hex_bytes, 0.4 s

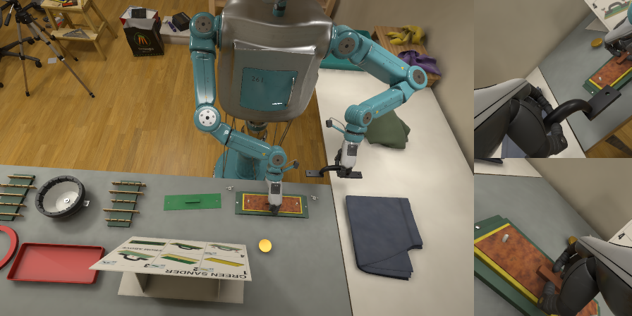R 201 987 392, 0 100 0, -3 0 -100, 11, tips 17 28 106, 18 65 107, 6 43 73. L 435 855 485, 0 100 0, 4 0 100, 7, tips 17 -30 107, 18 -60 109, 6 -45 63. Base. Camera 1857, 5 85 52, 100 -6 0

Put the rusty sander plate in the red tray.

800800800800800800E8D80080080080E773804800800800800800800800800800FFF800800800800800800800800800800800800
